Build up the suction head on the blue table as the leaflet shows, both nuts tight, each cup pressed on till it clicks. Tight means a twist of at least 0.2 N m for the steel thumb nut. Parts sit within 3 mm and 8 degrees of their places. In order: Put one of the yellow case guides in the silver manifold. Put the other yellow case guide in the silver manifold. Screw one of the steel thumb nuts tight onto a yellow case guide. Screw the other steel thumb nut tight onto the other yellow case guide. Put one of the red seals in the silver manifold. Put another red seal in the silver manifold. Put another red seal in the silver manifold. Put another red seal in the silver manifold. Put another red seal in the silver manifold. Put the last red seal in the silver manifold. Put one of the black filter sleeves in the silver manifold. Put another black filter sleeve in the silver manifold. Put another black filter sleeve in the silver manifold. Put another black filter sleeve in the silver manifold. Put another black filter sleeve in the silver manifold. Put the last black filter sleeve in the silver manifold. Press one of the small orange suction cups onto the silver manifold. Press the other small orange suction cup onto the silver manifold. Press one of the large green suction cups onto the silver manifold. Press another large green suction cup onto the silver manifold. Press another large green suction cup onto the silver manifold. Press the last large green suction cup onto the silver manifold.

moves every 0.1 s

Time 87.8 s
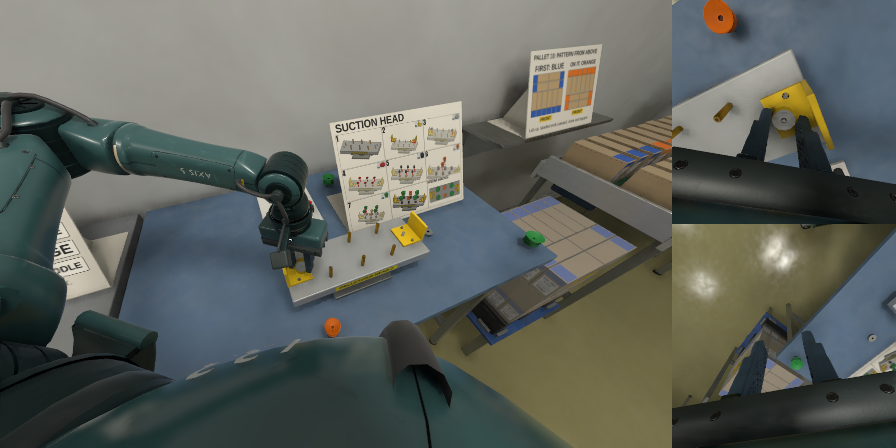C546 R614550293499600501405499530040e632523226 L481599315499600500404499527028e408531317 E515546

R480513526500512500500 L499465501
R476517533500516500500 L497455502e495477493
R474519537500518500500 L491449504
R473520538500518500500 L485448507500499500500
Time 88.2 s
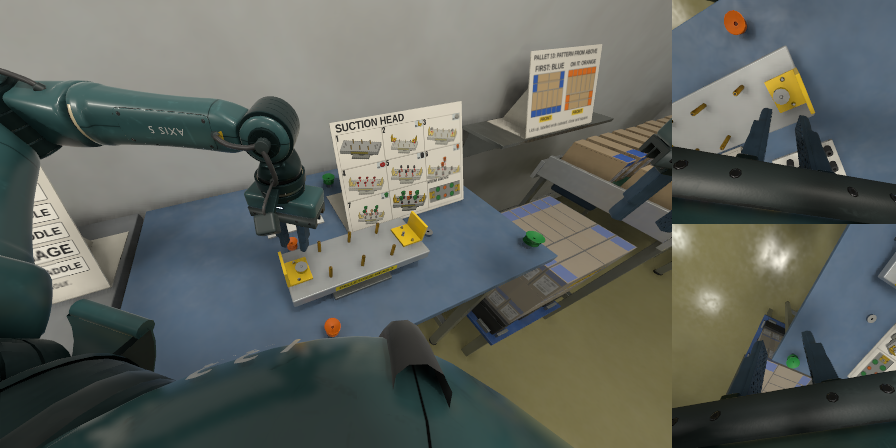C546 R606556305499600500412499547040e629521239 L480583316499600500404499527028e404522314 E515546

R472522537501518500500 L478451511
R472523536501518500500 L472455515500499500500
R473523535501517500500e483498535 L466460517
R473524536501517500500e481500535 L462465518500499501500
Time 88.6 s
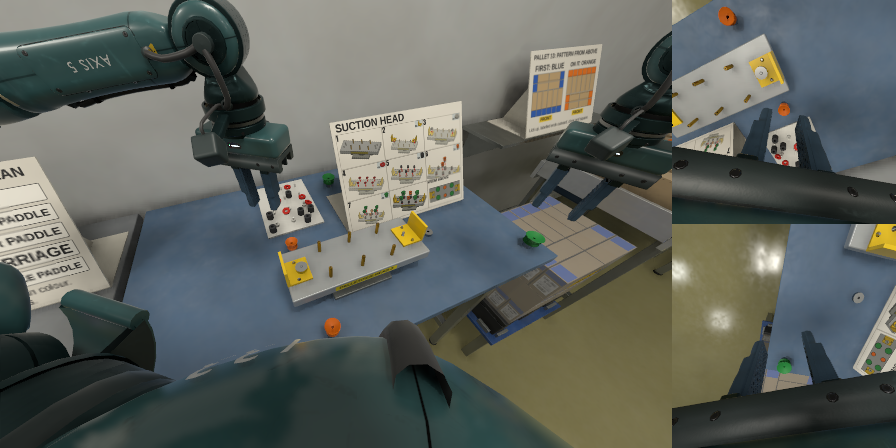C546 R593567323500600501430500572040e623520255 L468559322500600500403500526028e395518306 E515546

R473525536501518500500e479504535 L458469520
R474527536500518500500e477507534 L456473522500499501500
R476529534500518500500e475509534 L454478523
R477531533501518500500 L452482524500498501500
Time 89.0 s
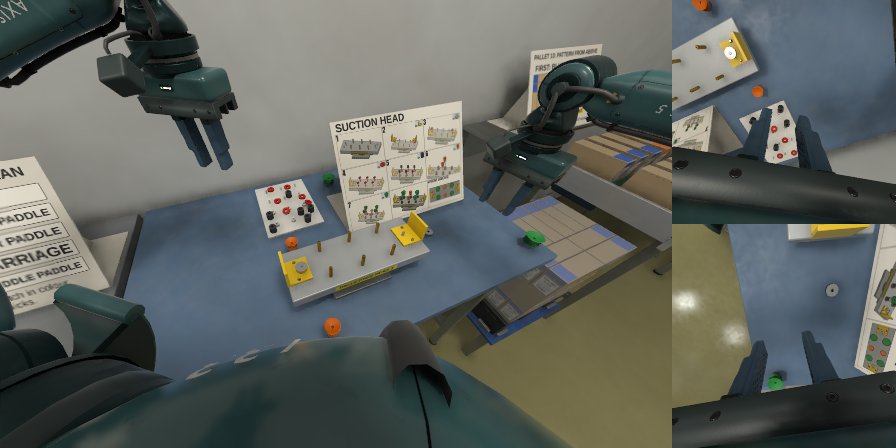C546 R581579338500600500452500588040e612523271 L449547332500600500403500525028e387520298 E515546

R478533531501518500500 L452488523
R478535529501518500500 L454494522e490505488
R480538527501518500500 L464502518e492504490
R484540524501518500500 L477508512
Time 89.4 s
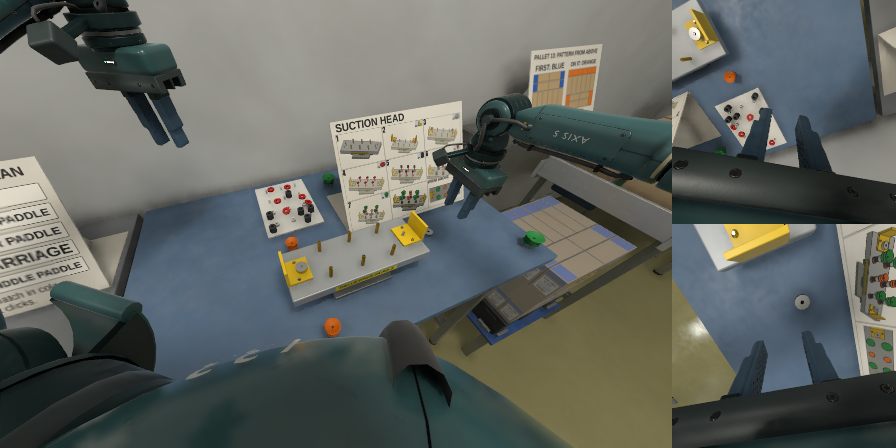C546 R572594351501600500478500598040e601530283 L430544341500600500403500524028e383522293 E515546

R488542519501517500500 L489507506
R491542514501516500500 L497503503
R495534508501513500500 L500501501500499500500
R498523503501508500500
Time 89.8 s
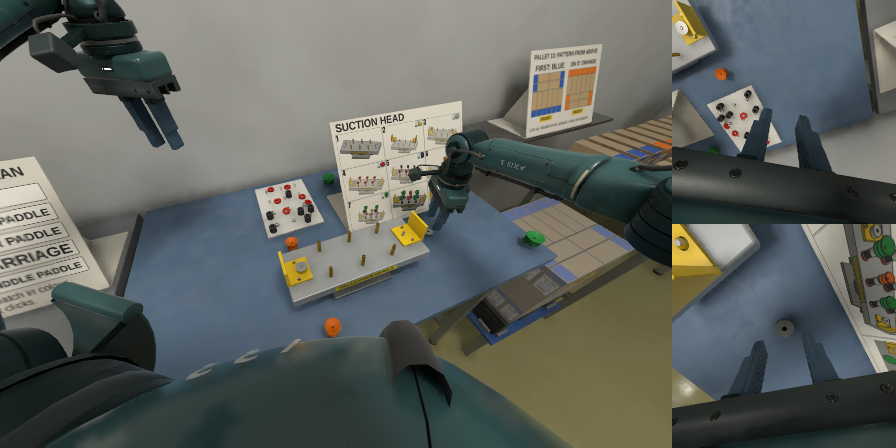C546 R567611357501600501502499600040e592540288 L427546342499600500403499523028e382523292 E515546

R499512501500504500500
hold
hold
hold
hold
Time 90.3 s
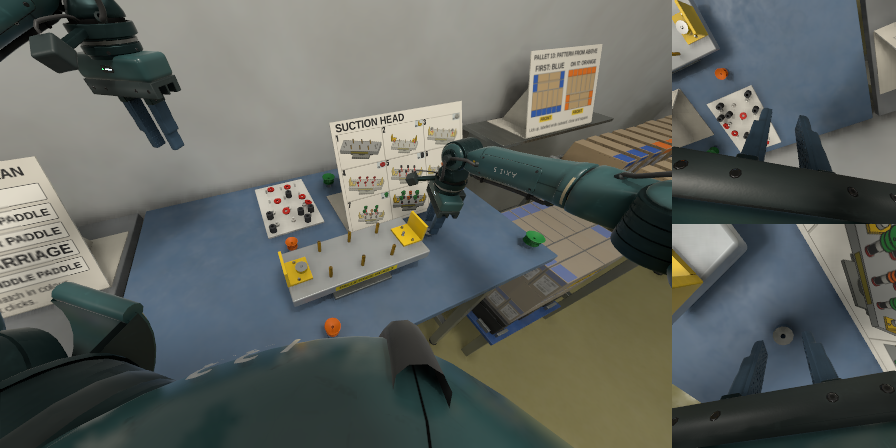C546 R567614357501600501505499600040e591542289 L427546342499600500403499523028e382523292 E515546

hold
R501499500
hold
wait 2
R500505499500504500500
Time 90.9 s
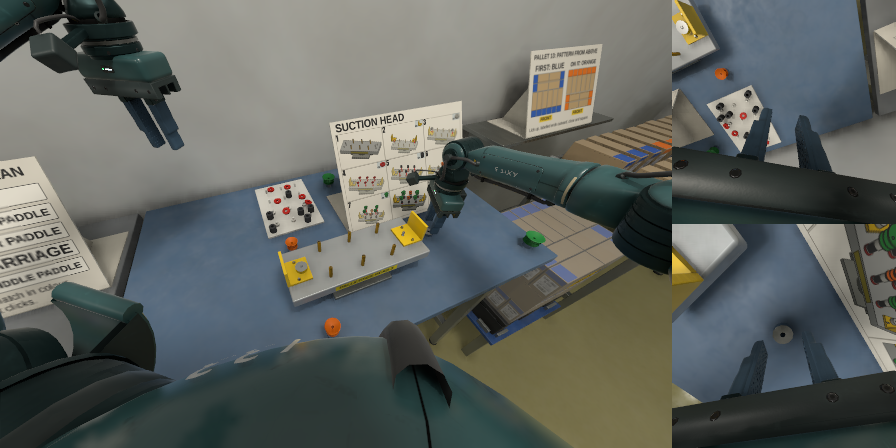C546 R567614357501600501505499600040e591541289 L427546342499600500403499523028e382523292 E515546

R500509499500508500500
R500514499500507500500
R500515500
R500512500
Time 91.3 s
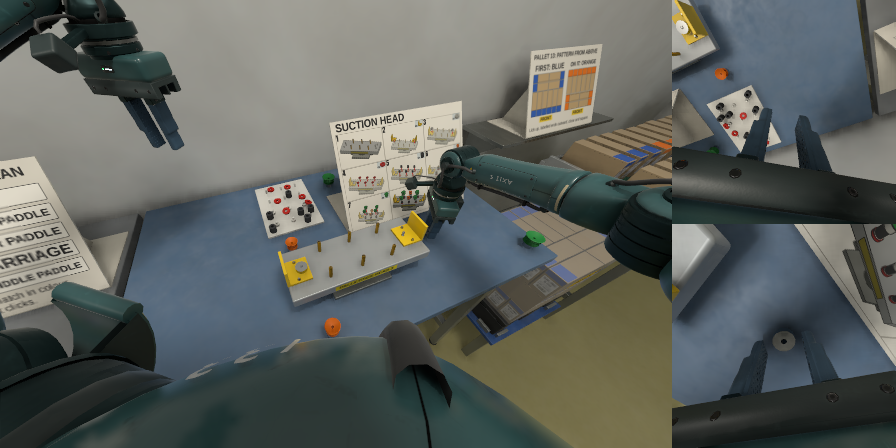C546 R567618357501600501514499599040e590544289 L427546342499600500403499523028e382523292 E515546

R500505500
hold
hold
hold
R500500500500500500460
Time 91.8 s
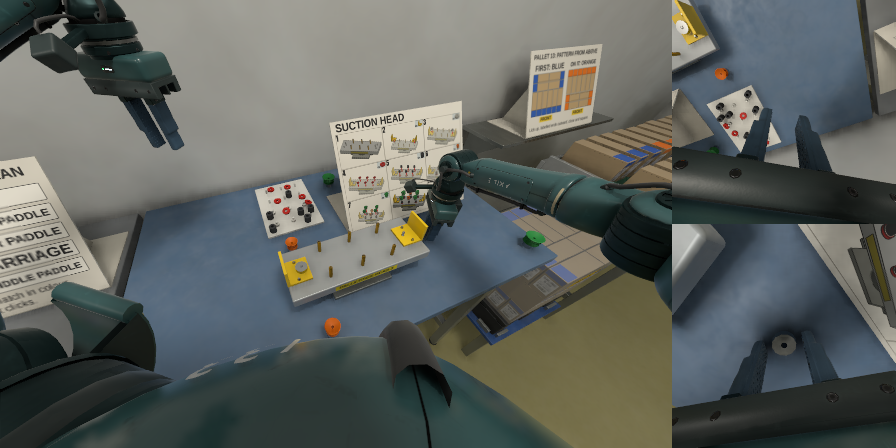C546 R567621357501600501514499599040e590545289 L427546342499600500403499523028e382523292 E515546

hold
hold
hold
hold
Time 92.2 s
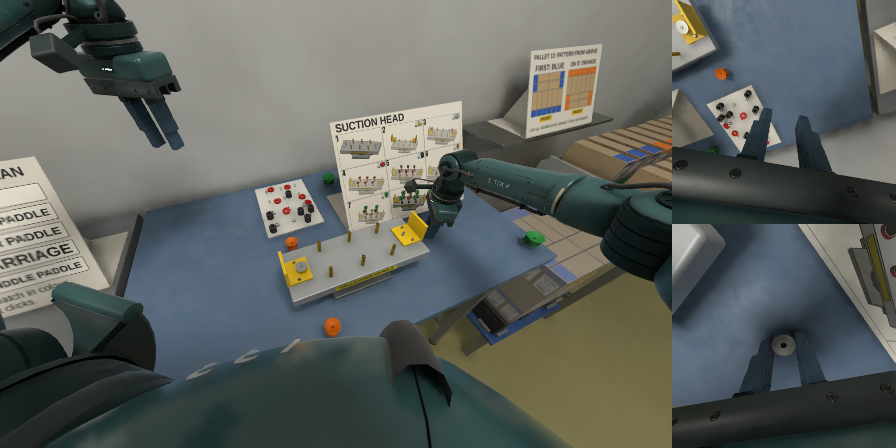C546 R567621357501600501514499599025e590545289 L427546342499600500403499523028e382523292 E515546

hold
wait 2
R499491500
R499480500
R498468499500496500500
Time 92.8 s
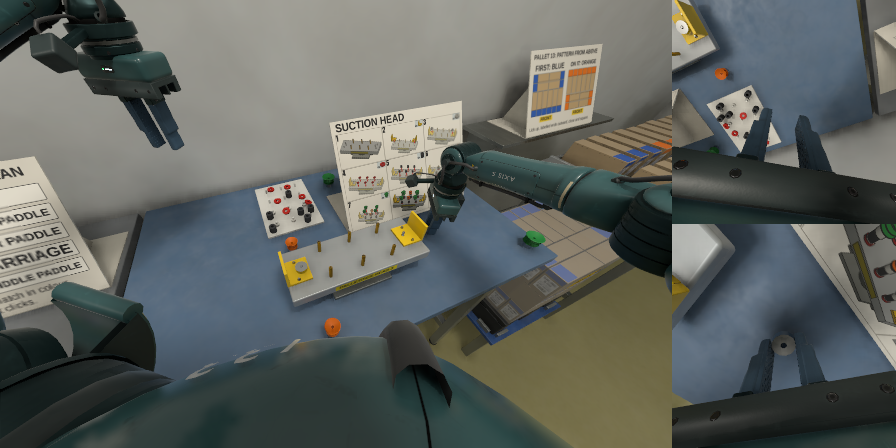C546 R567615357501600501513499599025e591543289 L427546342499600500403499523028e382523292 E515546

R496460497500491500500
R492454494500487500500
R486453490500484500500
R479457485500484500500e504473496
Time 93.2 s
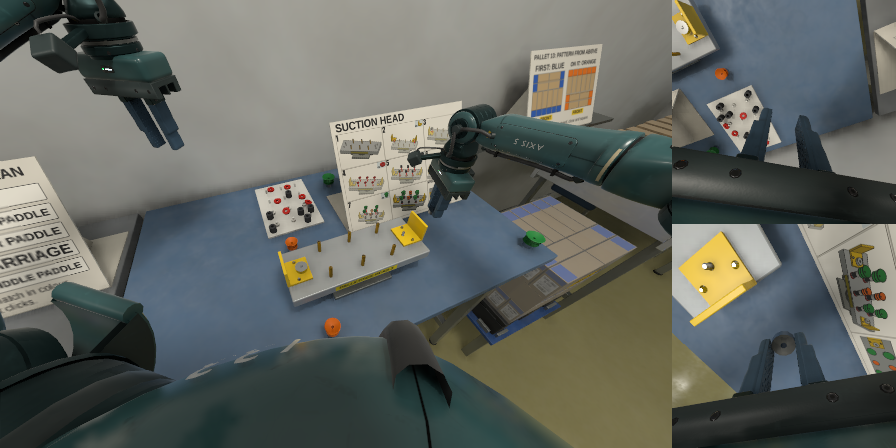C546 R563597354501600502495498600025e594532287 L427546342499600500403499523028e382523292 E515546

R473463481499484500500
R468472477499484500500
R464483476499484500500
R467501478500485500500
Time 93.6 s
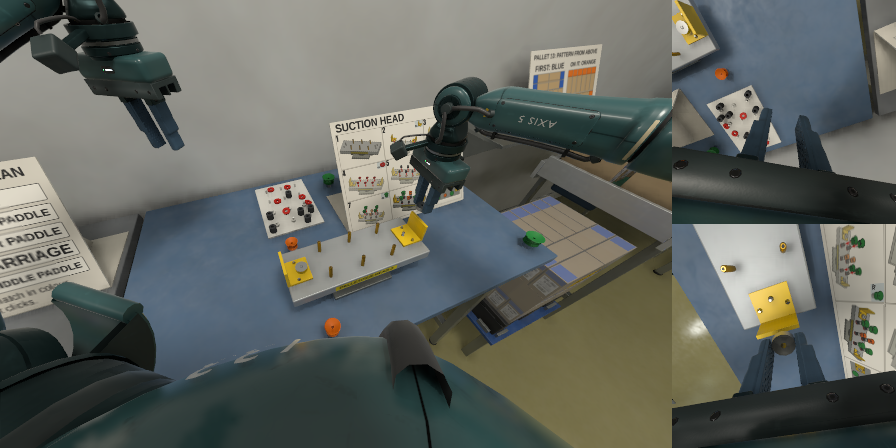C546 R548585344501600501468499595025e594524286 L427546342499600500403499523028e382523292 E515546

R473517482500487501500
R485526489499490501500
R494526496500492500500
R498519499500496500500
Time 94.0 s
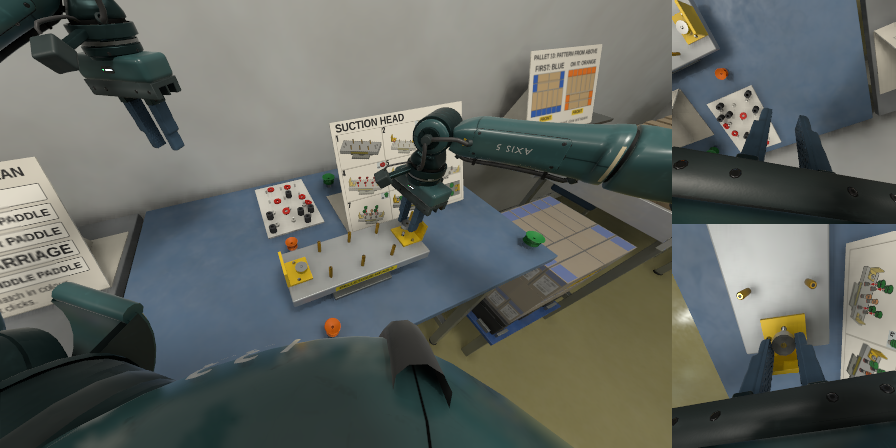C546 R542594340500600501456499590025e594528287 L427546342499600500403499523028e382523292 E515546

R499511500
R500505500
hold
hold
R500500500
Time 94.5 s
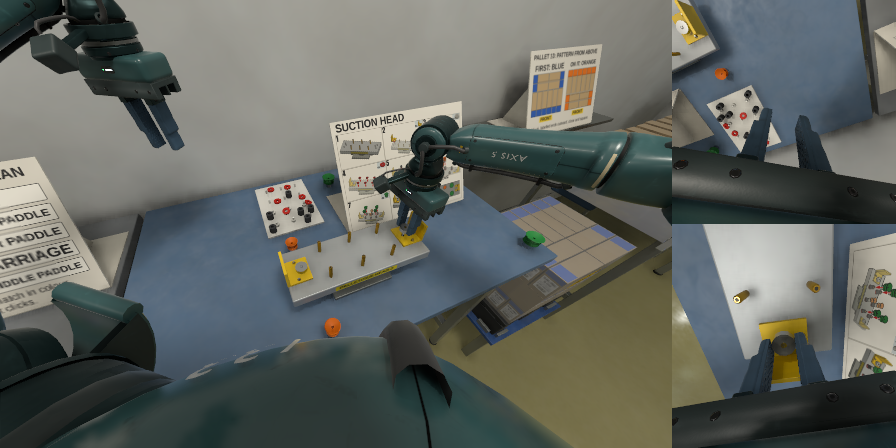C546 R542597340500600501455499589025e593530287 L427546342499600500403499523028e382523292 E515546

R500502500
R500504500
R500505500
R500505500
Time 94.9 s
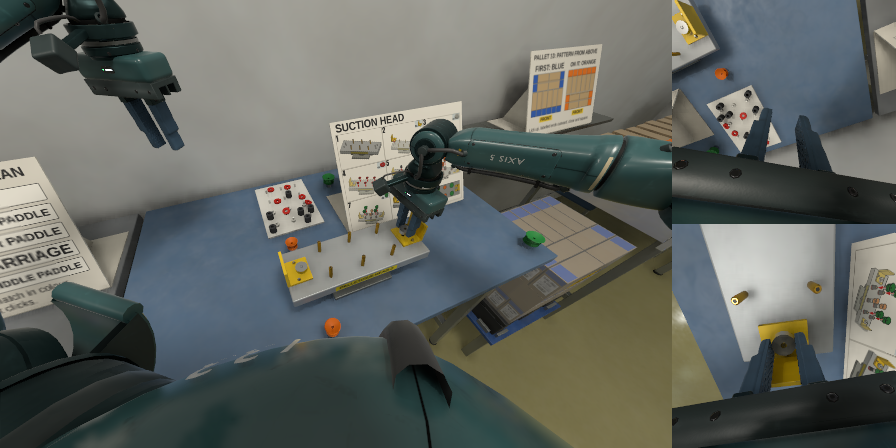C546 R542599340500600501455499589025e593531287 L427546342499600500403499523028e382523292 E515546

R500505500
R500505500
R500504500
R500502500
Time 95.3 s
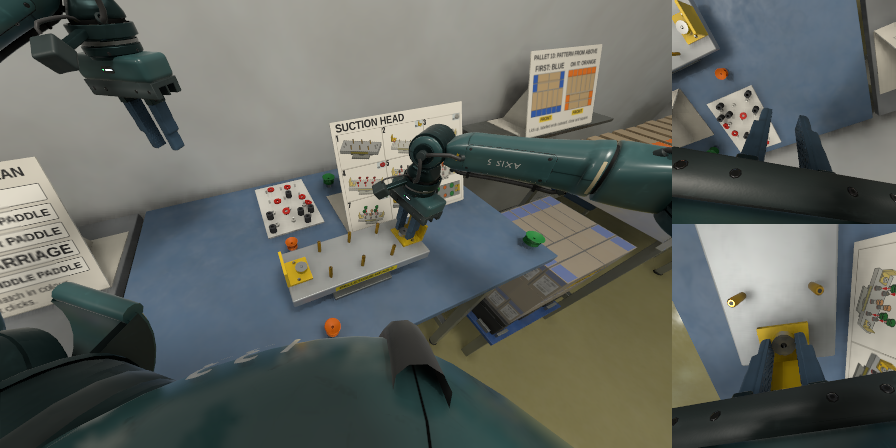C546 R542601340500600501455499589025e593532287 L427546342499600500403499523028e382523292 E515546

hold
hold
R500500500500522500500
R500500500500545500500
R500500500500554500500e499495500
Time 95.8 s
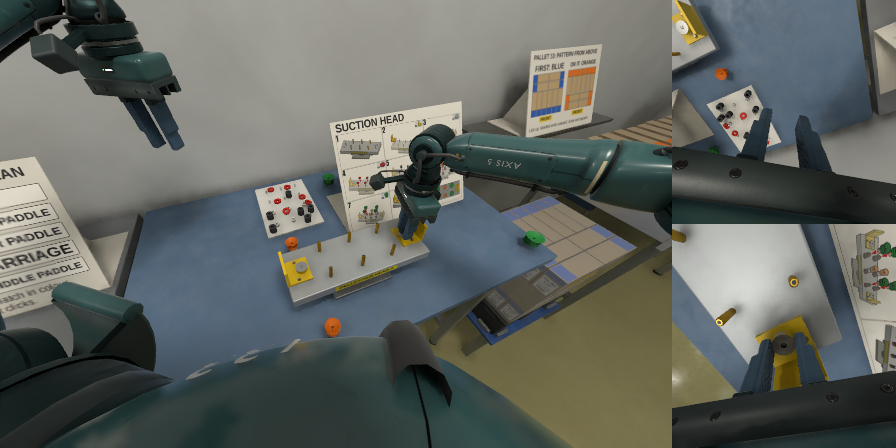C546 R542601340501600501487499599025e593532288 L427546342499600500403499523028e382523292 E515546

R500500500500554500500
R500500500500554500500
R500500501501553500500
R500500501501554500500
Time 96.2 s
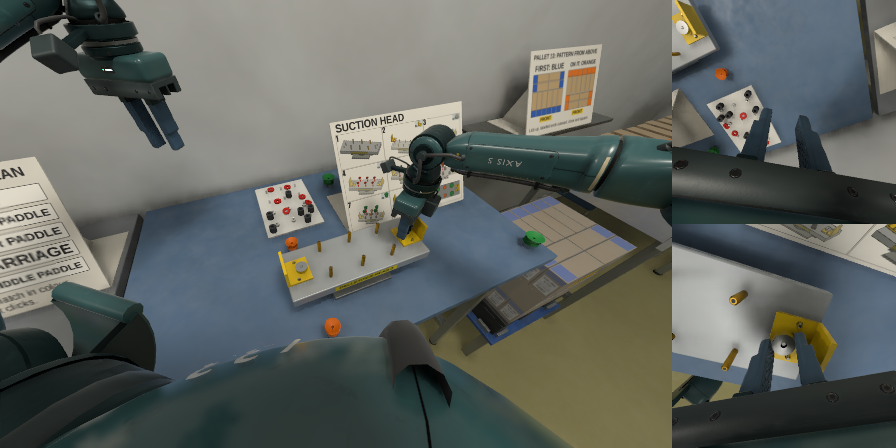C546 R541601339501600500571499571025e593530288 L427546342499600500403499523028e382523292 E515546

R500500501500554500500e498493500 L500500500
R500500501500554500500
R500500501500554500500
R501500501500554500500
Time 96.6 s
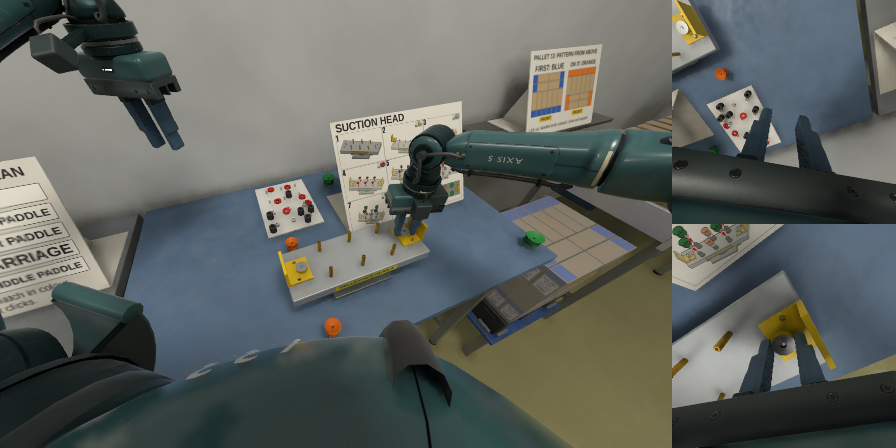C546 R541601339501600499600499497025e592528288 L427546342499600500403499523028e382523292 E515546

R501500501500554500500
R501500501501554500500
R501500501501553499500
R502500501500554500500e497491500
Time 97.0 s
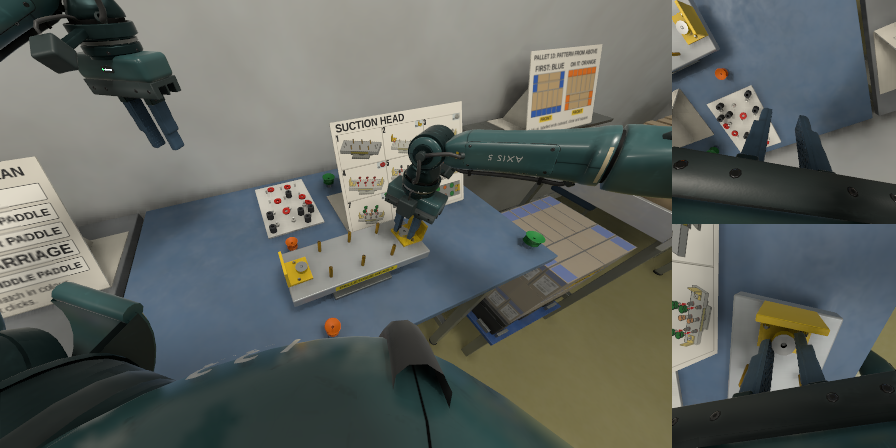C546 R540601339500600499573499432025e592526288 L427546342499600500403499523028e382523292 E515546

R502500501500554500500
R502500501500554499500
R502500501500554500500
R502500500500554500500
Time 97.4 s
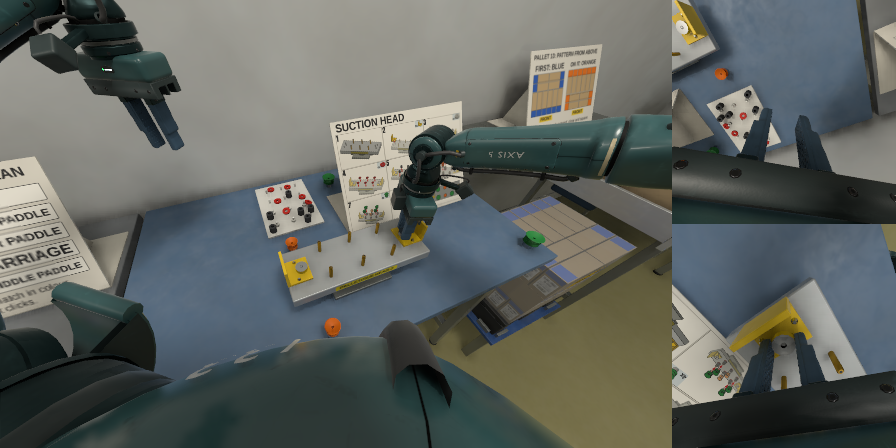C546 R540601340499600500490499400025e591523288 L427546342499600500403499523028e382523292 E515546

R502500500500551499500
R502500500499532499500
hold
hold
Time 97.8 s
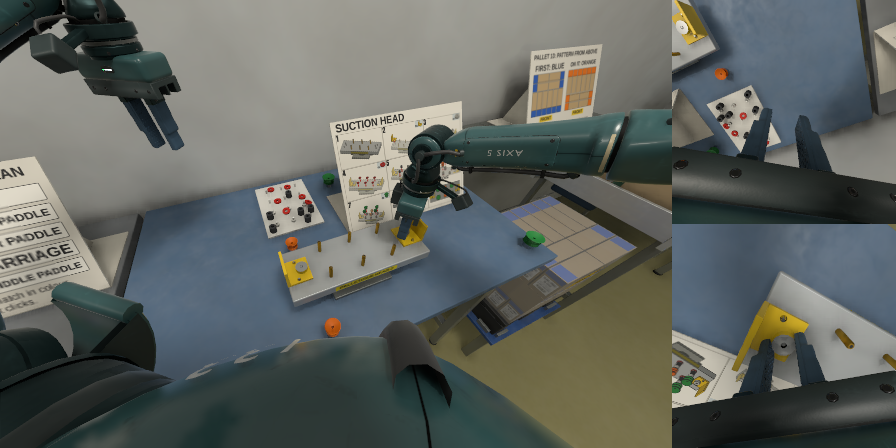C546 R540601340499600500454499411025e590521288 L427546342499600500403499523028e382523292 E515546

R502500499500500500500
hold
hold
R503500500499500499514
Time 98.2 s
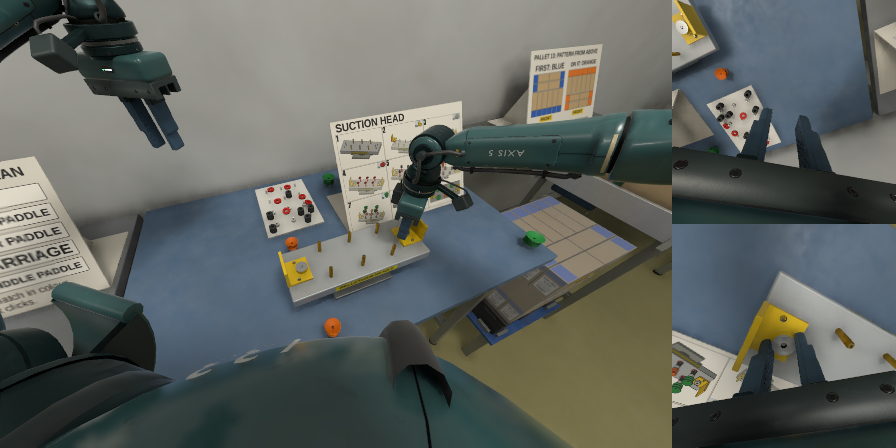C546 R540601340498600500453499412025e590521288 L427546342499600500403499523028e382523292 E515546

R503500500499496499504
R502500500500477500500
R500500500500457500500
R500501500500448500500
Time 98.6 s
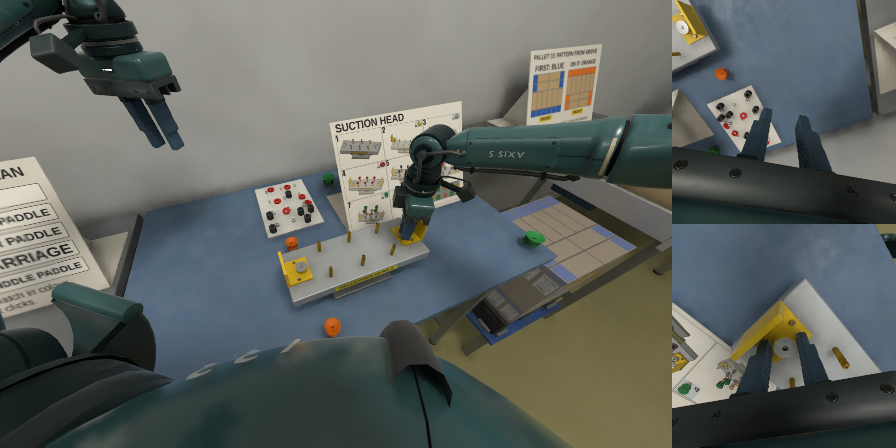C546 R541601340499600499485499401029e590523288 L427546342499600500403499523028e382523292 E515546

R500501500500447500500
R500500500500447500500
R500500500500447500500
R500500500500447500500
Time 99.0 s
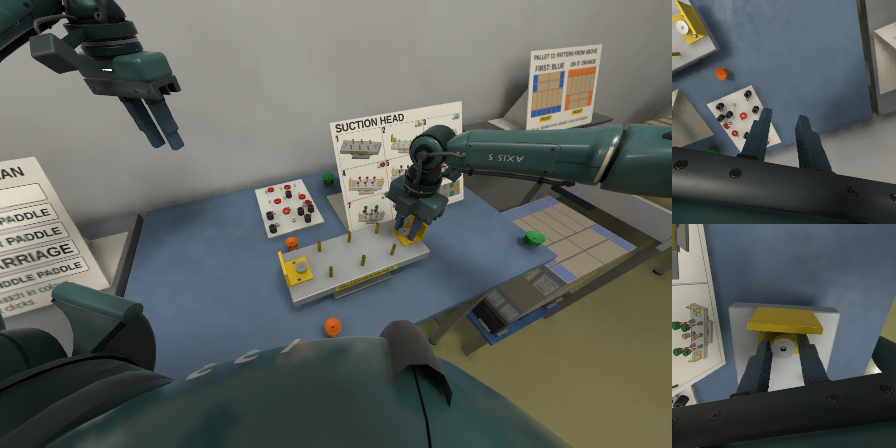C546 R541601340500600499569499428029e592526288 L427546342499600500403499523028e382523292 E515546

R500500500500447500500e501503500
R500500500501448500500
R500500500500447500500
R500500500500447500500
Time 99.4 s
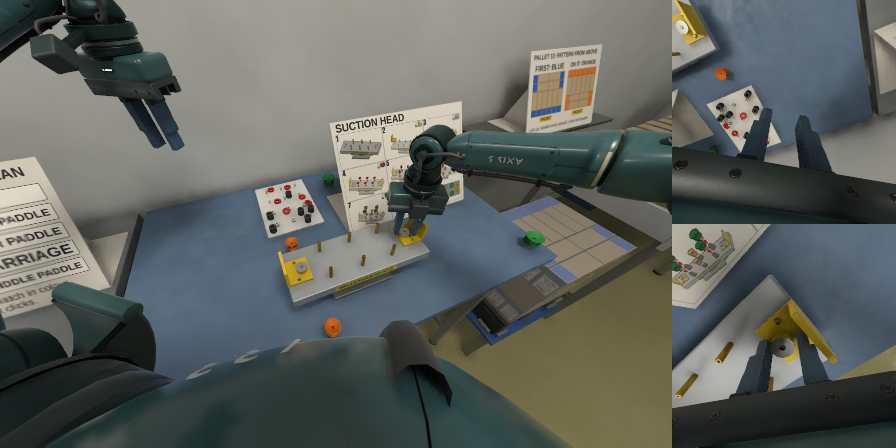C546 R541601340501600499600499500029e592528288 L427546342499600500403499523028e382523292 E515546

R500500500500447500500
R500500500500447500500
R500500500500447500500
R501501499500447500500e500499500
